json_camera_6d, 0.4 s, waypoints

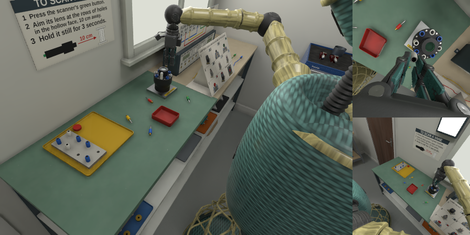R -35 -303 1104, -10 74 66, 20 -64 74, 15. Camera 743, 10 -74 -66
{"arm": {"position": [-0.035, -0.303, 1.104], "rotation": [-0.974, -0.211, 0.087, 0.204, -0.635, 0.745], "gripper": 0.015}}

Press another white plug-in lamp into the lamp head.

{"arm": {"position": [-0.009, -0.300, 1.167], "rotation": [-0.965, -0.233, 0.117, 0.242, -0.627, 0.740], "gripper": 0.000}}
